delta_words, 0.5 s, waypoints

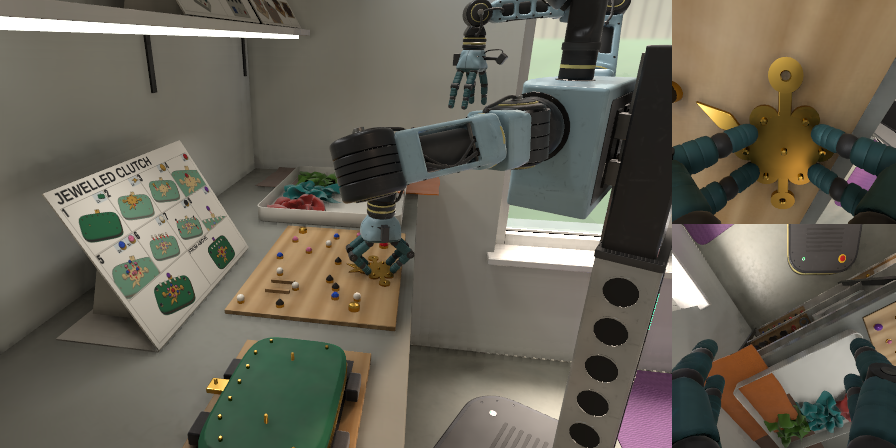R 363 149 1308, 0 100 0, -62 0 -78, 112, tips 19 -66 131, 19 66 131, -19 66 131, -19 -66 131. L 95 468 913, 0 100 0, 99 0 13, 39, tips 19 28 113, 19 -27 112, -19 -28 113, -19 28 112. Base. Camera 476, 0 36 93, 100 0 0

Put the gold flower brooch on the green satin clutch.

R right 0 L right 13 down 2 away 4 ccw 21 close 15t500498499i500507497m500506498r500493497 B500500500
